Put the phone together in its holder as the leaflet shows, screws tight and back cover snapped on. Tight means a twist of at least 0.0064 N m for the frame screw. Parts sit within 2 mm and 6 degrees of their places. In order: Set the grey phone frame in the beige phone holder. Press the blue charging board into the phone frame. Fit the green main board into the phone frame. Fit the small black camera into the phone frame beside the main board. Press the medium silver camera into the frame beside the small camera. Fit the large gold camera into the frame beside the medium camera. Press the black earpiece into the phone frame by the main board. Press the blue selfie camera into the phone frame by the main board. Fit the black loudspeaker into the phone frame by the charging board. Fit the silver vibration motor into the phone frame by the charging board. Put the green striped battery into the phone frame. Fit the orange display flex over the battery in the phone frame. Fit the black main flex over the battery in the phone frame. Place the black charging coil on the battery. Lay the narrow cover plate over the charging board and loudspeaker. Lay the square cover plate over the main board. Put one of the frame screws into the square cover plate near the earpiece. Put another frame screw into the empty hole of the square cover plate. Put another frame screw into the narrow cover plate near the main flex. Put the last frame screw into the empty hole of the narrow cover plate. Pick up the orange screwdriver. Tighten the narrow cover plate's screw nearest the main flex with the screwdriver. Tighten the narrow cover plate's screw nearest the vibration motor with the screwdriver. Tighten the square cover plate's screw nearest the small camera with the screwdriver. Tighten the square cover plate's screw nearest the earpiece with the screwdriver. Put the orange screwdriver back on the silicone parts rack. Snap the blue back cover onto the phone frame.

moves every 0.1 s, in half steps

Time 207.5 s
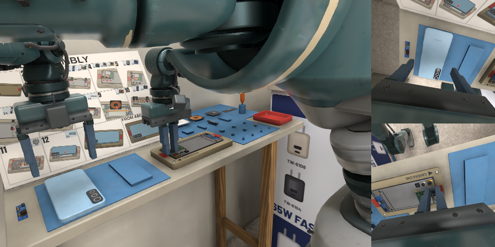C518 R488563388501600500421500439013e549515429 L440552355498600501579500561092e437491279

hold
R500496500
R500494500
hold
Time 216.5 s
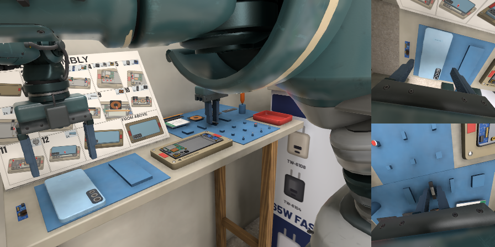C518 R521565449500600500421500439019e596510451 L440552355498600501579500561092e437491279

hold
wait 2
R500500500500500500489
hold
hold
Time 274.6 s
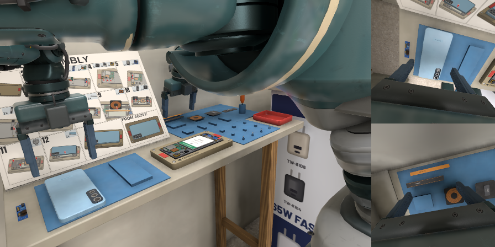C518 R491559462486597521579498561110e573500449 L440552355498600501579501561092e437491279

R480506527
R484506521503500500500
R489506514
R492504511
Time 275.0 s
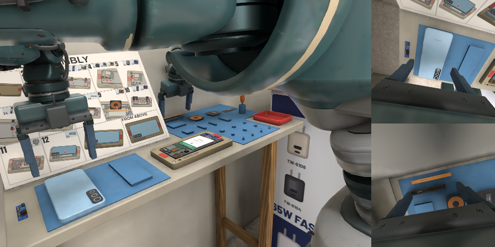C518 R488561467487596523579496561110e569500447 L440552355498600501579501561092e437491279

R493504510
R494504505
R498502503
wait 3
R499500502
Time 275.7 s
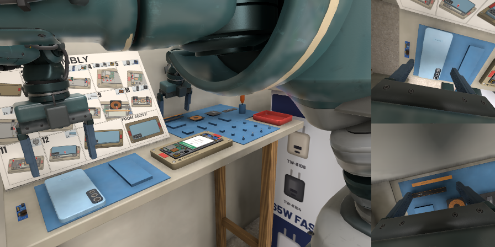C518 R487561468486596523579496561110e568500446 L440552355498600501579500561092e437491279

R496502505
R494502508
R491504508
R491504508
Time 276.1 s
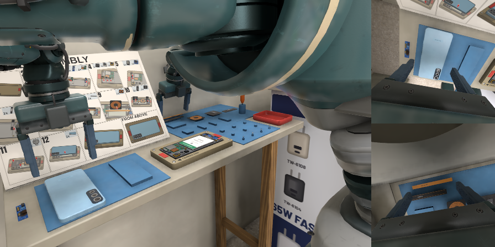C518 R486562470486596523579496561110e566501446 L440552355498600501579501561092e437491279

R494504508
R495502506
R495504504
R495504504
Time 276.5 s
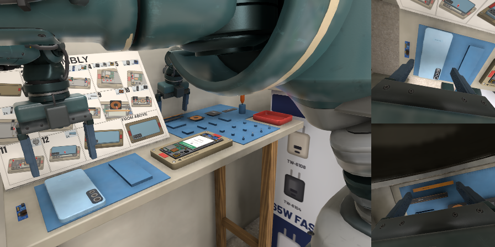C518 R484563471486596523579496561110e564501445 L440552355498600501579501561092e437491279

R498504503
R499502502
R499502502
hold
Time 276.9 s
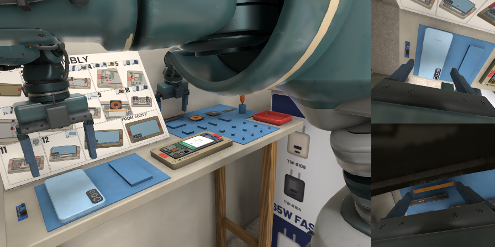C518 R484563472486596523579496561110e564501444 L440552355498600501579501561092e437491279

hold
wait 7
R500504500
R499506502
R499506502
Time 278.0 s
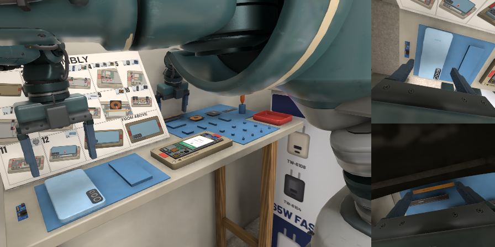C518 R484564472486596523579496561110e564502444 L440552355498600501579500561092e437491279

R500506500
R501506498503500500500
R500504500
R500502500
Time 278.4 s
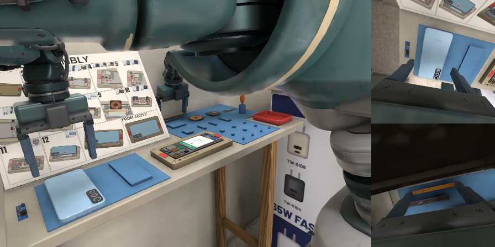C518 R484565472487596524579495561110e563502444 L440552355498600501579500561092e437491279

R500504500
hold
R499502502
hold
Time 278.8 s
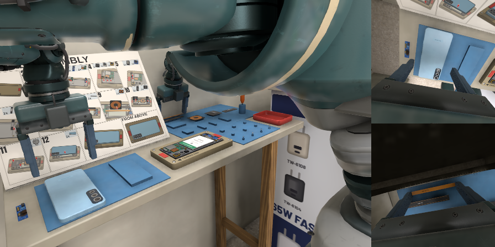C518 R484565472487596525579495561110e563502444 L440552355498600501579500561092e437491279

R500500500
R502500501
hold
hold
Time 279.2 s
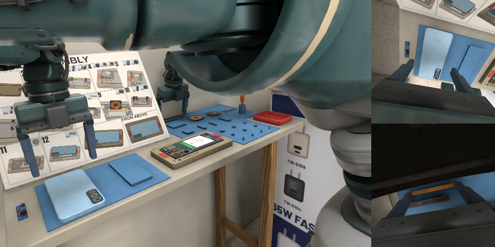C518 R484566472487596524579495561110e563502444 L440552355498600501579500561092e437491279

R502500501
hold
R502500501
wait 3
R502500501499500502500
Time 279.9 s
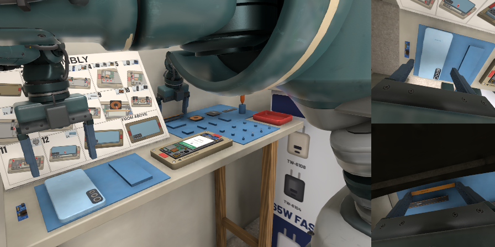C518 R484566472487596524579495561110e564502444 L440552355498600501579500561092e437491279

hold
hold
hold
R500502500497500500500
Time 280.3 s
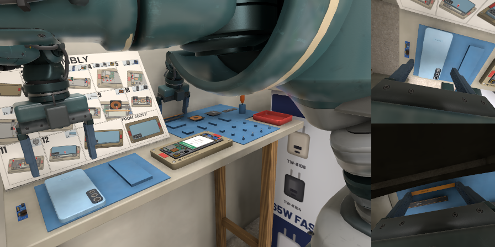C518 R484566473486596524579496561110e564502444 L440552355499600501579500561092e437491279

hold
hold
hold
R500500500499500502500
hold
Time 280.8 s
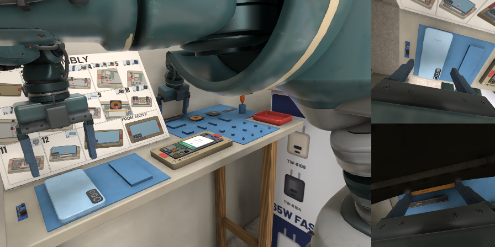C518 R484566473485596523579498561110e564503444 L440552355499600501579500561092e437491279

hold
hold
R500500500499500502500
hold
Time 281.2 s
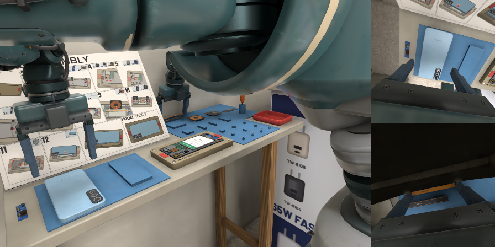C518 R484566473484596522579499561110e565503444 L440552355499600501579500561092e437491279

hold
hold
R500502500499500502500
hold
R503500500
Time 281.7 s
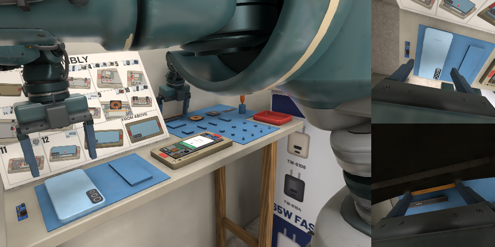C518 R484566473484596521579500561110e565503445 L440552355499600501579500561092e437491279

hold
R500500500
hold
hold
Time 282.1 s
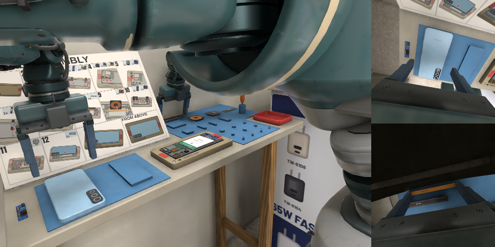C518 R485566473484596521579500561110e566503445 L440552355498600501579500561092e437491279

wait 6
R502500501
hold
hold
hold
R500500500500500500496
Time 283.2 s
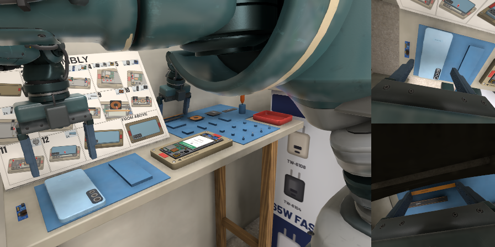C518 R485566473484596521579500561110e566503445 L440552355498600501579500561092e437491279

hold
hold
hold
hold
R500500500500500500496
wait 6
R500498500
R500494500
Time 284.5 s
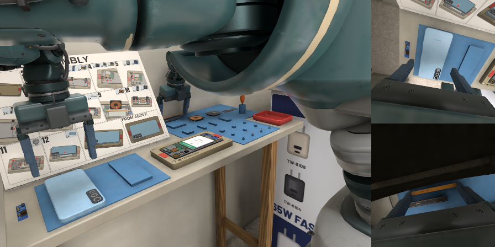C518 R485566473484596521579500561108e566503445 L440552355498600501579500561092e437491279

R500492500
hold
R501496498
R501496498
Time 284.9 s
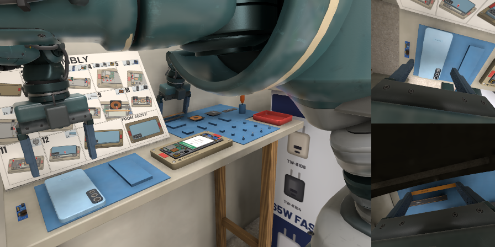C518 R485565472484596521579500561108e566502445 L440552355499600501579500561092e437491279

R501496498
R502496497
R505494494
R507492490
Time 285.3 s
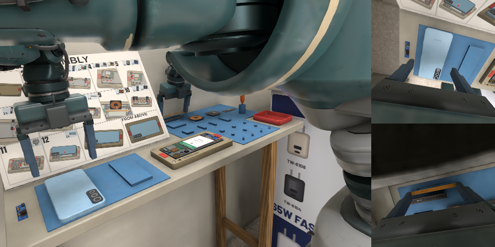C518 R486563472483596521579500561108e567502446 L440552355499600501579500561092e437491279

R508492489
R508492489
R508490489
R509490484
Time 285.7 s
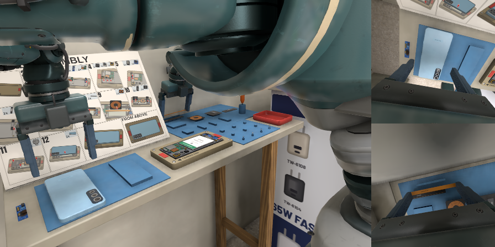C518 R487561469483596521579500561108e570501447 L440552355499600501579500561092e437491279

R518492473
R526492465
R528492459
R529492457
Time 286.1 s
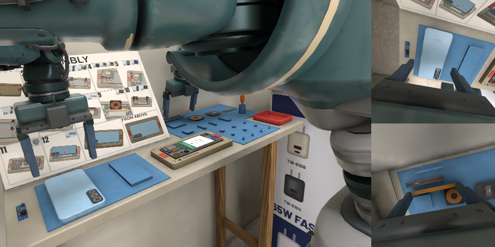C518 R493560461483596522579500561108e576500450 L440552355499600501579500561092e437491279

R529492457
R528492456
R527494448
R524498441
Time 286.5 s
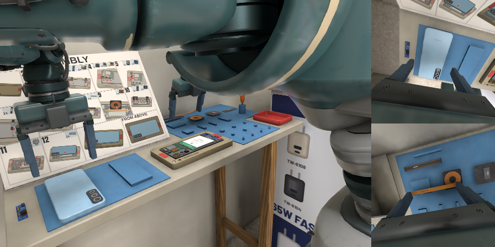C518 R498558451483596521579500561108e581499451 L440552355499600501579500561092e437491279

R524498438
R523498440
R523498440
R520498440
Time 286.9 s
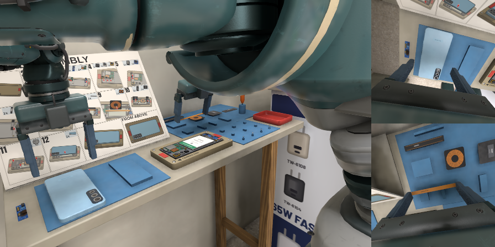C518 R503558438483596521579500561108e583499452 L440552355499600501579500561092e437491279

R513500442
R506502442
R503502442
R502502444
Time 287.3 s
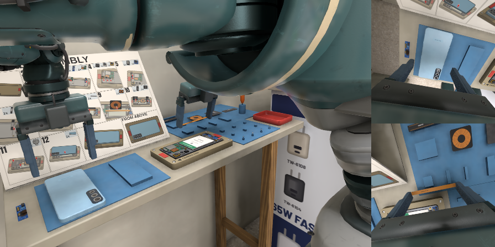C518 R505558426484596521579500561108e580500451 L440552355499600501579500561092e437491279

R500502443499500502500
R502502444
R503502442
R503502442
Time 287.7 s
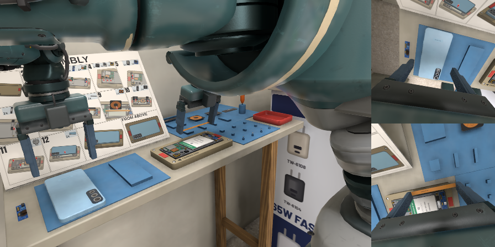C518 R505558414483596521579501561108e575501449 L440552355498600501579501561092e437491279

R500502443
R499502444
R499504457
R502506471
